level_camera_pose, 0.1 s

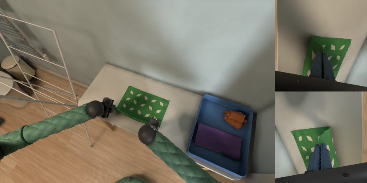R 35 838 235, 20 88 44, -38 48 -79, 2. L -227 843 365, 20 88 43, 38 -48 79, 2. Base. Camera 953, -7 87 49, 100 8 0
R509710309520588544462548421002 L443711341520588543538452579002 B500500500

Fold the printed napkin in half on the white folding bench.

R511706314517591537461541418000 L446708346518591537539459583000
